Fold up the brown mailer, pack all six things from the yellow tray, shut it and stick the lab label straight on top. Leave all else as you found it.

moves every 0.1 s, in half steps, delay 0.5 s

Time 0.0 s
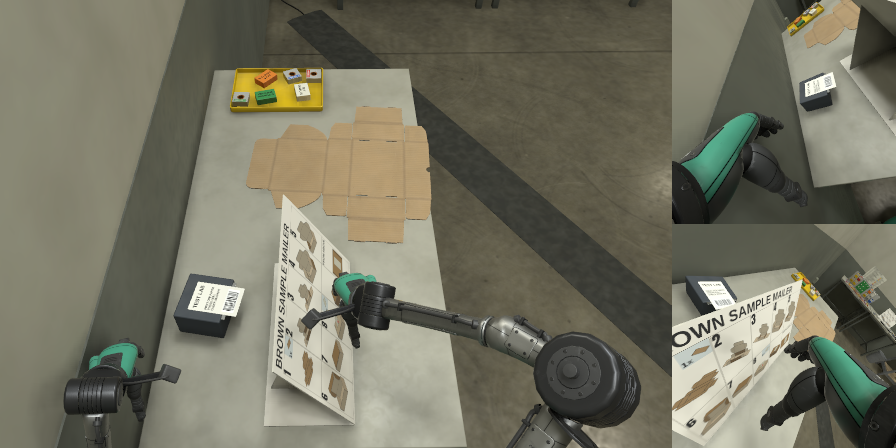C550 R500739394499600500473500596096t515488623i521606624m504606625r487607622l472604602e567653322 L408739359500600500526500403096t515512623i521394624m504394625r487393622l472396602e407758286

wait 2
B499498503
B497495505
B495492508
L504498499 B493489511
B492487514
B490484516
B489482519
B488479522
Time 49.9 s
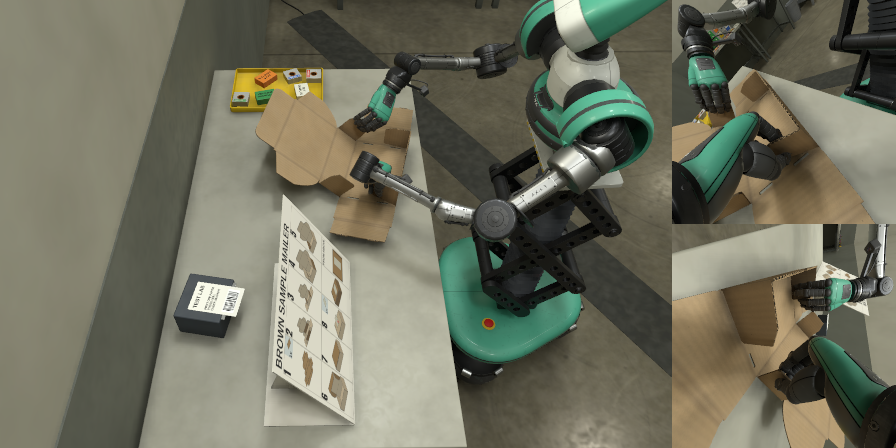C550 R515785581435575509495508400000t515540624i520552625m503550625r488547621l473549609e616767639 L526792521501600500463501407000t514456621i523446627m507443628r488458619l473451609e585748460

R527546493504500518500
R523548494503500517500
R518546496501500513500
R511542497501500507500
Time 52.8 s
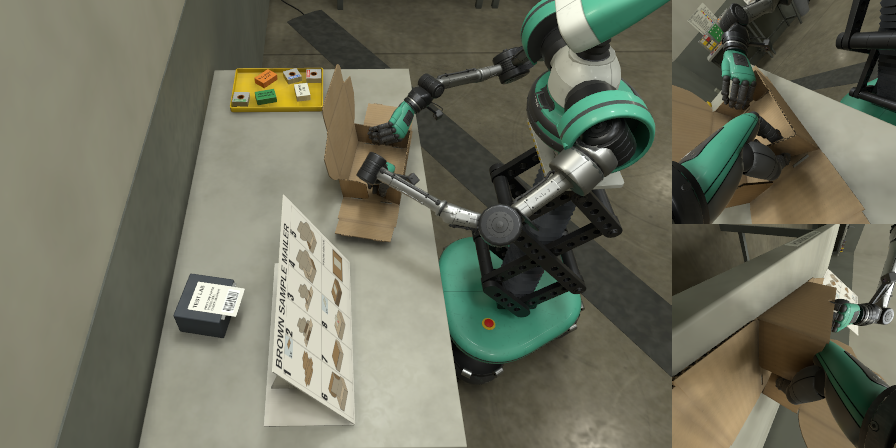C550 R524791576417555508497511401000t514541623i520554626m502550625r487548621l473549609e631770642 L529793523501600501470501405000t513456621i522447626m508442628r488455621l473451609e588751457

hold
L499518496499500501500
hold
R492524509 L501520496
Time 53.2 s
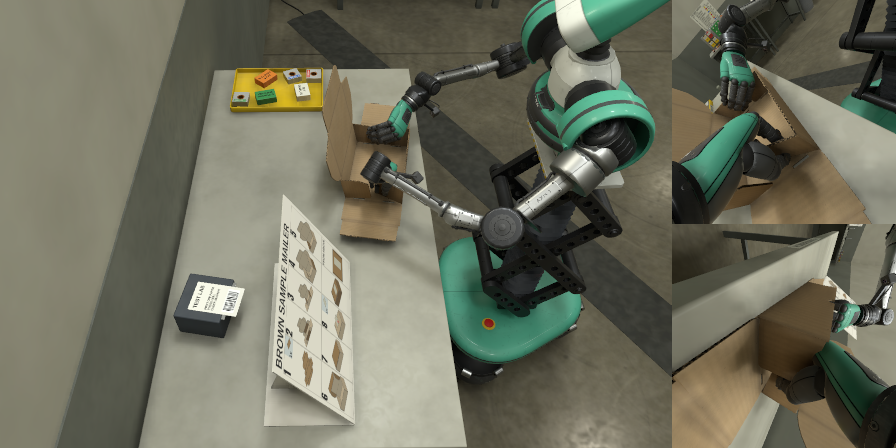C550 R523791577417555506500511401000t514542623i520554626m502550625r487548622l473549609e631769643 L530793523501600500472500404000t513456621i522447626m508442628r488455621l473451609e588751457

R494524506 L506520497
R500524503 L510520496497502500500
R506524500500498500500 L516520493
R511522500500500500500 L517520491497504500500
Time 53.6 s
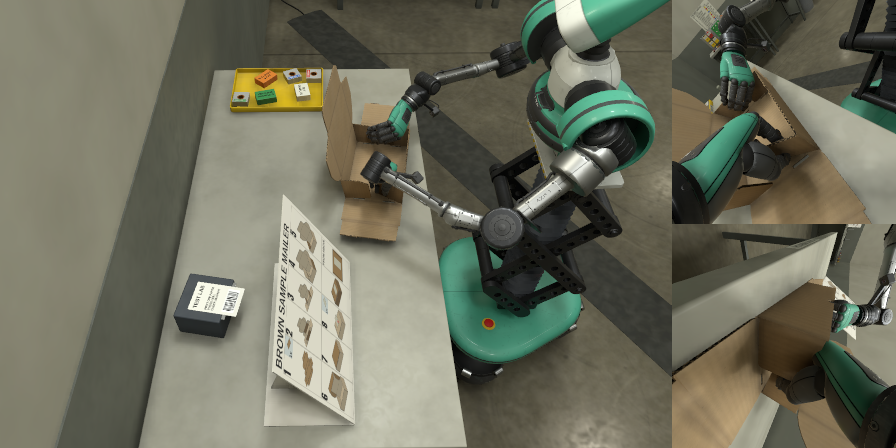C550 R523791577417555505501510401000t514542623i520554626m502550625r487548622l473549609e631769643 L530793523501600500472501404000t513456621i522447626m508442628r488455621l473451609e588751457

R516522499 L518520490
R517522497 L516520490
R514520497500500500500 L513520490e511500486
R510520499
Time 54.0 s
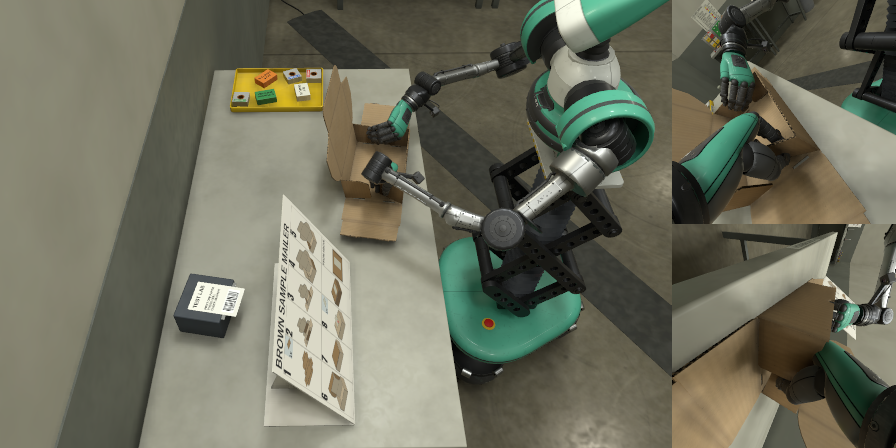C550 R523791577417555506500511401000t514542623i520554626m502550625r487548622l473549609e631769643 L531793523501600500472501404000t512456621i522447626m508442628r488454621l473451609e589752456

L507520493
hold
L504520493
hold
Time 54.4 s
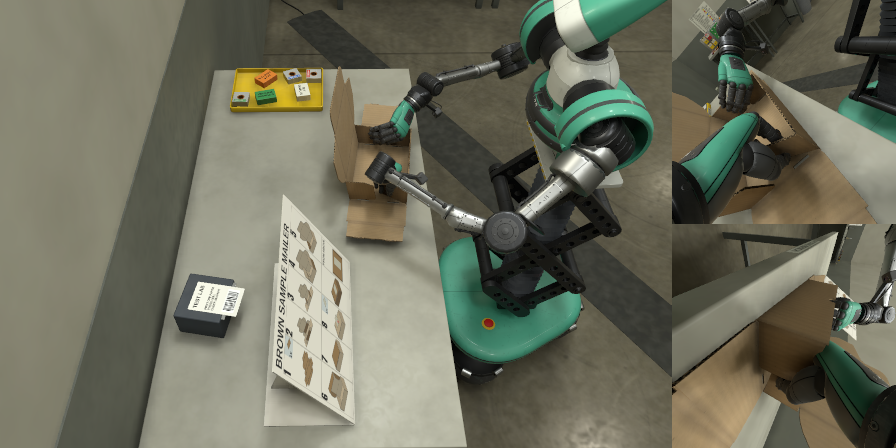C550 R525792576417555506500511401000t514541623i520554626m501550625r487548622l473549609e633769643 L533793523501600501471501404000t513456621i522447627m508442628r488455620l473451609e591752454

R506520500499498499500
R508522500499498496500
R508524500499498490500 Lt505479490i498518493m498512495r501502499
R510526499499500487500 L504518493t501496499i500503499m499502499r500501500
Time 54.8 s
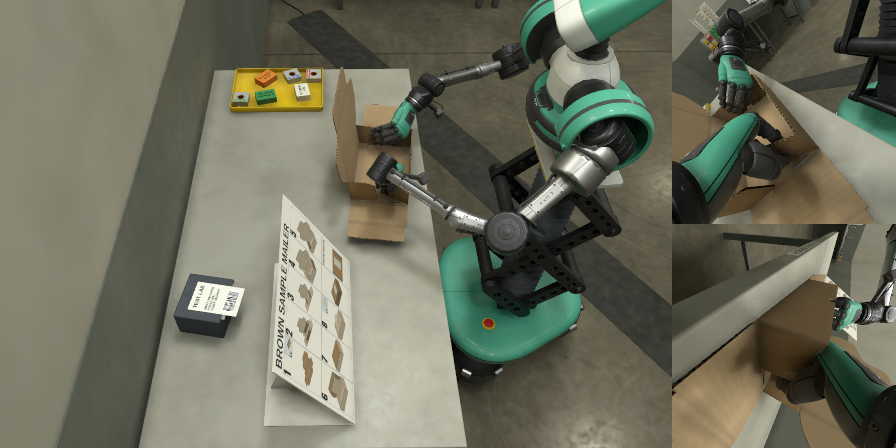C550 R526792576417556507499511401000t514541623i520554626m501550625r487548622l473549609e633769643 L534793523501600501471501404000t513456621i522447627m508442628r488455621l473451609e591751454

R510524499497500489500 L504516493t500501500i500499500m500499500r500499500l500499500
Lt500501500i501498500m501499500r500499500l500498500
L504500493499502501500t500502500i500495501m501498500r500497500l500497500
R506520500500498497500 L508462494t500502500i500497500r500496500l500497500
L510420496t501509501i500491498m499495498r499487501l500491500
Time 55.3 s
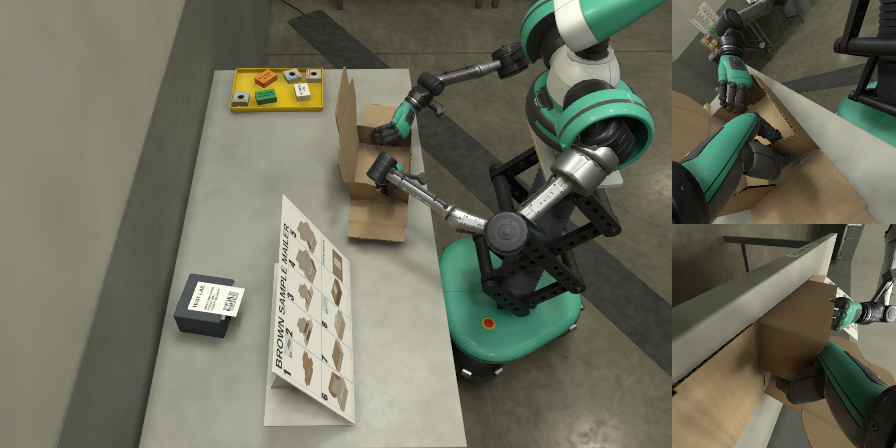C550 R526792576420559506500510401000t514541623i520554626m502550625r487548621l473549609e632769643 L534793523501600501471501404000t512456622i521446627m507442628r488454621l473451609e591751454

L510382499t502515502i500485497m498490498r500477501l499483500
Ri499475487m503489494 L508372489503498500500t502506502i499494496m497500497r501488500l500494500
R500516500 L501382462513494499500t501507501i499493497m496499497r501486500l500492500
L488410427523488497500t501509501i499495500m497496498r501487500l500490500
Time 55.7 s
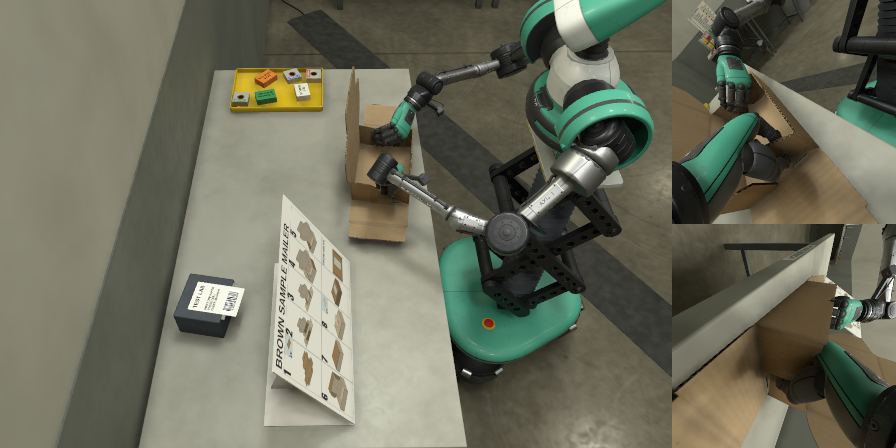C550 R527793575421562506500509400000t514542623i520554626m501550625r487548621l473549609e632769643 L535793522501600500470500405003t512458622i522443627m508438628r488453620l473449609e591751452

L474444393535480496500t501515500i500491501m499488500r500487501l500485500
L464472369542476494500t501518500i500489501m500485501r499488500l500483500e561498436
Ri498477488m497487493 L460494356551472494500t500518500i500486501m500484501r499488500l500483499e563504445
L456520369555470496500t500518500i500484500m500484500r500485500l500484497e555516464
